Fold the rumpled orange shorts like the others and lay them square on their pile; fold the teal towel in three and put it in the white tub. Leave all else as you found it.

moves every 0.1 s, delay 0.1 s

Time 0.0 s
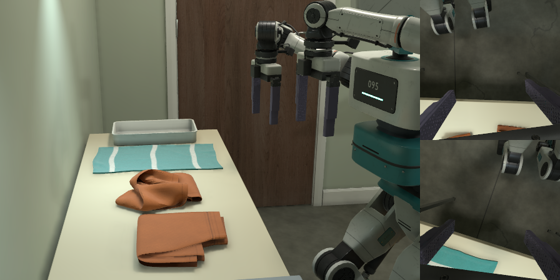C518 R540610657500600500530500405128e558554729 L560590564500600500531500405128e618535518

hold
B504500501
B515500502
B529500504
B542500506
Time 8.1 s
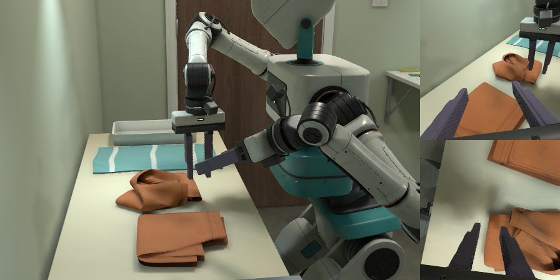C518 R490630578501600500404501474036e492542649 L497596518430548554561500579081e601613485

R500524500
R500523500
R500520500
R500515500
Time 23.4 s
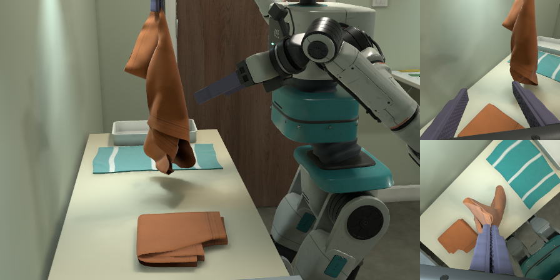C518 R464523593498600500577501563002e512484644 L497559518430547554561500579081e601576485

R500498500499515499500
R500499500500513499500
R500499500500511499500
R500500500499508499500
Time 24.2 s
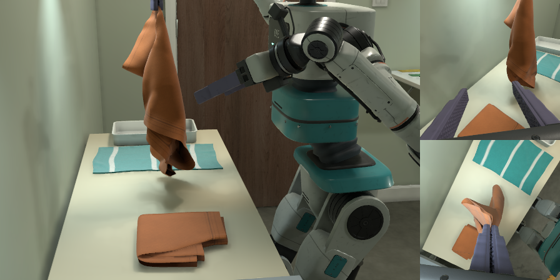C518 R464522593500600499589501546002e512484644 L497559518430547554561500579081e601576485

hold
hold
hold
hold
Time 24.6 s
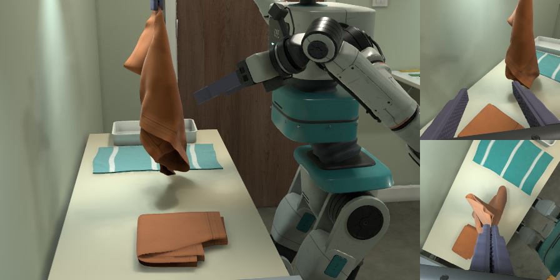C518 R464522593500600499589501546002e512484644 L497559518430547554561500579081e601576485

hold
hold
hold
hold
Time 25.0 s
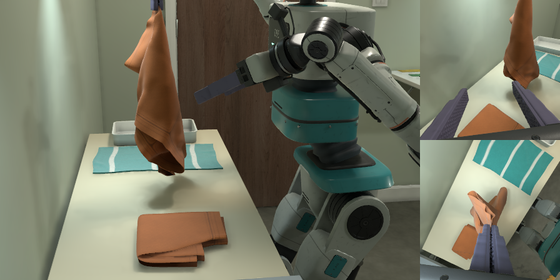C518 R464522593500600499589501546002e512484643 L497559518430547554561500579081e601576485

hold
hold
hold
hold
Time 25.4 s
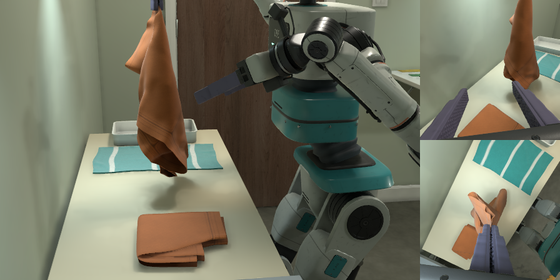C518 R464522593500600499589501546002e512484643 L497559518430547554561500579081e601576485

hold
hold
hold
hold
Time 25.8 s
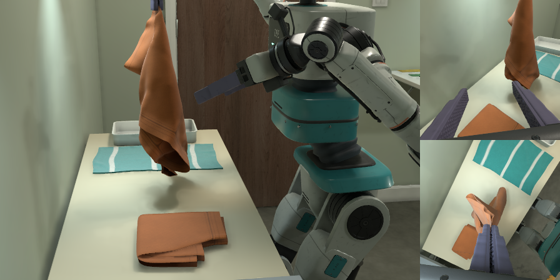C518 R464522593500600499589501546002e512484643 L497559518430547554561500579081e601576485

hold
hold
hold
hold
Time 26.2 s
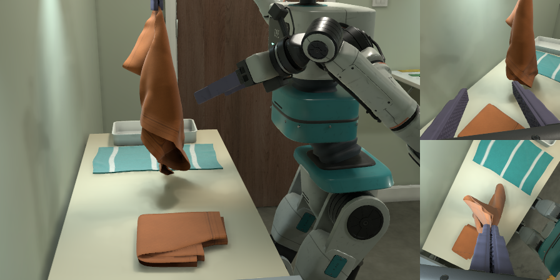C518 R464522593500600499589501546002e512484643 L497559518430547554561500579081e601576485

hold
hold
hold
hold
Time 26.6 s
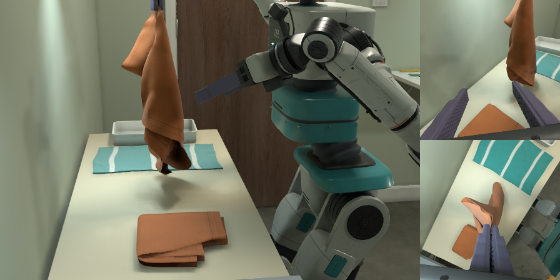C518 R464522593500600499589501546002e512484643 L497559518430547554561500579081e601576485

hold
hold
hold
hold
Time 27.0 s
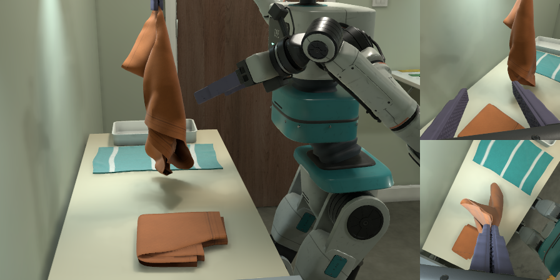C518 R464522593500600499589501546002e512484643 L497559518430547554561500579081e601576485

hold
hold
hold
hold
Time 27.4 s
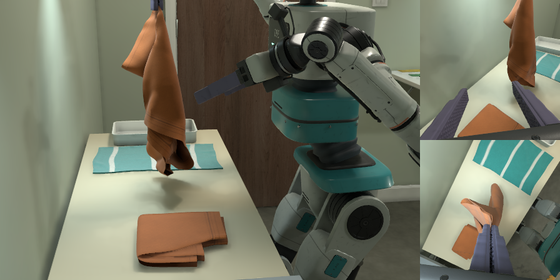C518 R464522593500600499589501546002e512484644 L497559518430547554561500579081e601576485

hold
hold
hold
hold
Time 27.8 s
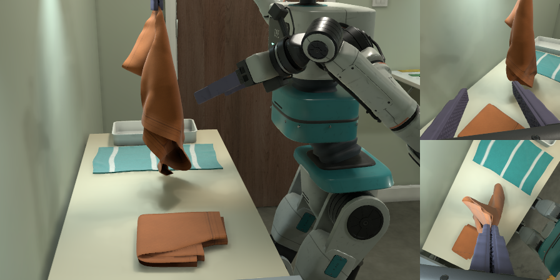C518 R464522593500600499589501546002e512484643 L497559518430547554561500579081e601576485

hold
hold
hold
hold
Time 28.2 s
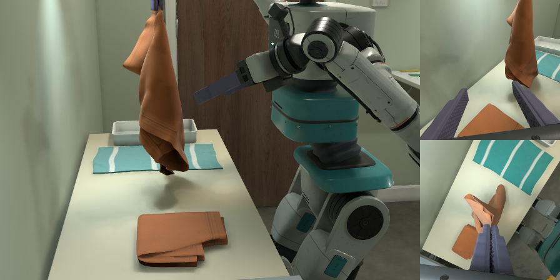C518 R464522593500600499589501546002e512484643 L497559518430547554561500579081e601576485

hold
hold
hold
hold
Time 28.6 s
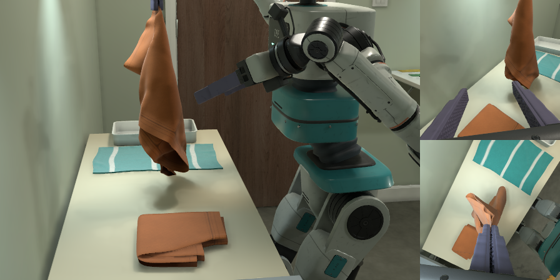C518 R464522593500600499589501546002e512484643 L497559518430547554561500579081e601576485

hold
hold
hold
hold
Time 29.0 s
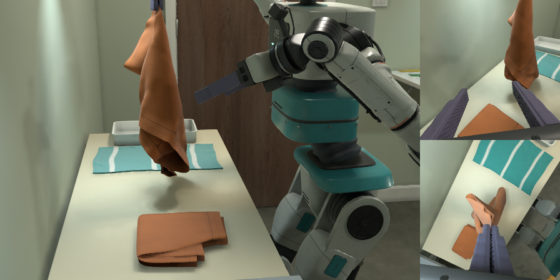C518 R464522593500600499589501546002e512484643 L497559518430547554561500579081e601576485

hold
hold
hold
hold
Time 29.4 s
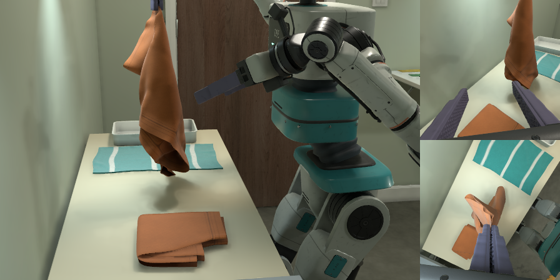C518 R464522593500600499589501546002e512484643 L497559518430547554561500579081e601576485

hold
hold
hold
hold
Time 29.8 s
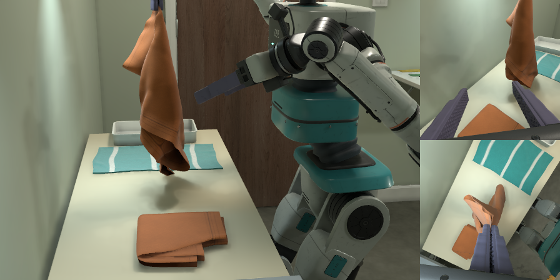C518 R464522593500600499589501546002e512484643 L497559518430547554561500579081e601576485

hold
hold
hold
hold
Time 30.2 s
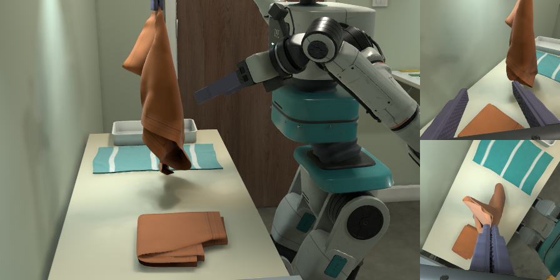C518 R464522593500600499589501546002e512484643 L497559518430547554561500579081e601576485

hold
hold
hold
hold
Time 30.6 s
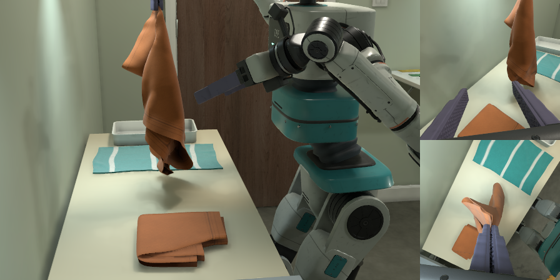C518 R464522593500600499589501546002e512484643 L497559518430547554561500579081e601576485

hold
hold
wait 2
R500500500500499500500
R500500500500497500500
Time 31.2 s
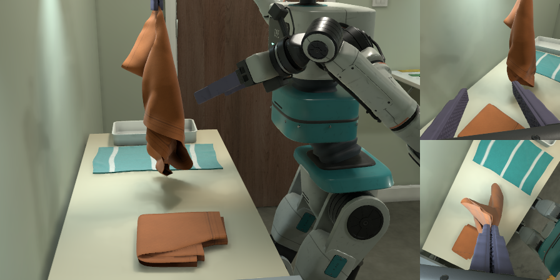C518 R464522593500600499589501547002e512484643 L497559518430547554561500579081e601576485

R500500500500495500500
R500499500500493500500
R500499499500491500500
R499500499500489500500
